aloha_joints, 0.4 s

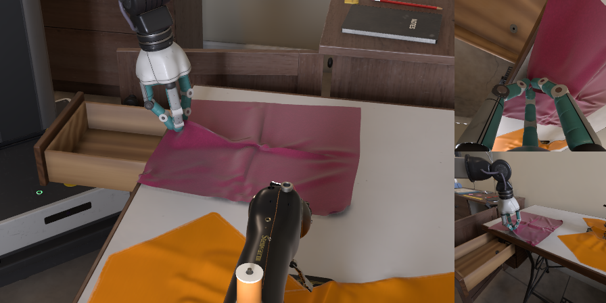R joints 0 186 186 7 -83 -46, 893 28 798, 13 12 -98, 70 70 18, 1, tips 0 -8 148, 8 5 148, -7 4 148. Torso joints 561. Camera 1883 -502 1458, -71 46 -54, 54 84 0
[0.003, 0.186, 0.186, 0.124, -1.445, -0.795, 0.01, 0.000, -0.008, 0.148, 0.008, 0.005, 0.148, -0.007, 0.004, 0.148, 0.561]

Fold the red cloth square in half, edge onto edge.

[0.045, 0.170, 0.171, 0.367, -1.254, -0.888, 0.00, 0.000, 0.002, 0.143, -0.004, -0.002, 0.142, 0.005, -0.002, 0.141, 0.561]
